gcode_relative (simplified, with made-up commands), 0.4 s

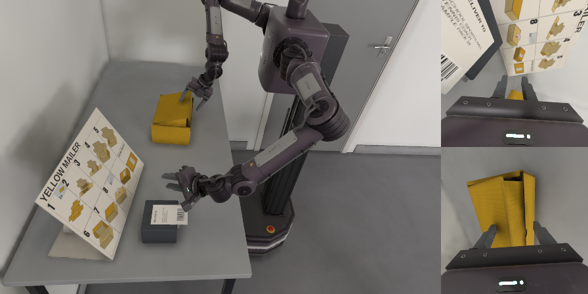R 430 -25 127, 46 0 -89, -89 1 -46, 81. L 470 469 128, 78 -47 -42, 36 -22 91, 30. Base. Camera 382 1131 855, -8 -76 -64, -99 2 11

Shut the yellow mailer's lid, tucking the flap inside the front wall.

T1 G91 G1 X-6.0 Y-0.6 Z-15.0 A0.1 B15.3 C0.2 S80.4
T2 G91 G1 X0.2 Y0.4 Z0.4
